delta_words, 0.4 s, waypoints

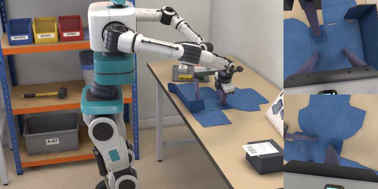R 398 834 1818, 8 91 40, 27 37 -89, 0. L 337 840 1899, 6 96 -26, -98 0 -22, 108. Base. Camera 857, -1 40 92, 100 2 0

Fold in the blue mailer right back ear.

R up 35 near 10 tipnear 3 ccw 7 tipleft 2 L left 2 down 12 tipaway 0 open 1 B500500500
